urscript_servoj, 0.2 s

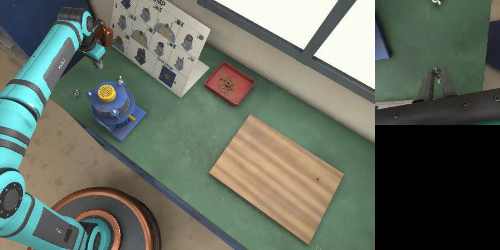R joints -10 6 100 0 73 25, 702 111 72, 1 0 -100, 27 96 0, 15. Camera 226 -367 922, 36 8 -93, 27 -96 2
servoj([-0.1718, 0.1043, 1.7470, 0.0000, 1.2810, 0.4404])
rq_move(221)

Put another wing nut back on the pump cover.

servoj([-0.1577, 0.0653, 1.6757, -0.0005, 1.3923, 0.4787])
rq_move(255)
